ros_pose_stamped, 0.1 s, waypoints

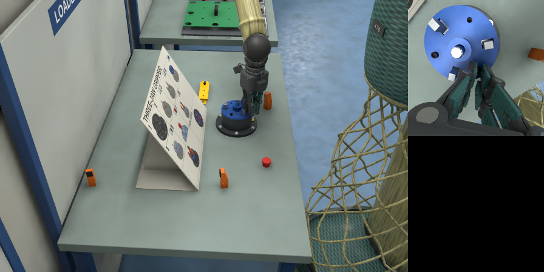R 485 -174 86, 0 0 -100, -94 -34 0, 9. Base. Camera 821 990 944, -11 -77 -63, -99 15 0
pose: {position: {x: 0.4853, y: -0.1739, z: 0.0860}, orientation: {x: -0.820, y: 0.572, z: -0.001, w: 0.000}}
gripper: {position: 0.0089}
base: {forward: 0.0000, left: 0.0000, turn_left: 0.000}

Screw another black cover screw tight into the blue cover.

pose: {position: {x: 0.4846, y: -0.1737, z: 0.0858}, orientation: {x: -0.821, y: 0.571, z: 0.001, w: 0.000}}
gripper: {position: 0.0007}
base: {forward: -0.0003, left: 0.0000, turn_left: 0.000}
